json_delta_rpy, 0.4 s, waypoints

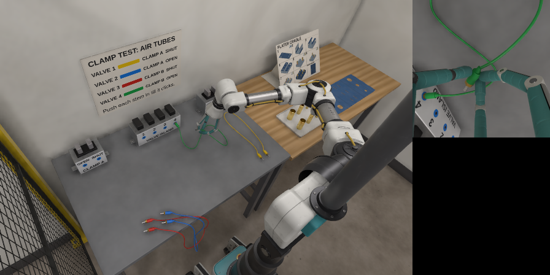R 595 -103 954, 19 20 -96, -74 67 0, 6, tips 0 -21 198, 3 1 199, -5 1 200. Base. Camera -48 444 1955, 47 -42 -78, -59 -81 8

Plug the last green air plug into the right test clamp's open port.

{"arm": {"position": {"x": 45.5, "y": -107.4, "z": -10.0}, "rotation": {"roll": -0.6, "pitch": 0.2, "yaw": -32.3}, "grip": 0.07, "thumb": {"thumb_x": 0.0, "thumb_y": 9.1, "thumb_z": -2.7}, "index": {"index_x": -14.1, "index_y": -7.1, "index_z": -6.8}, "middle": {"middle_x": 17.1, "middle_y": -8.1, "middle_z": -8.0}}, "base": {"forward": 0.0, "left": 0.2, "turn_left": 0.0}}
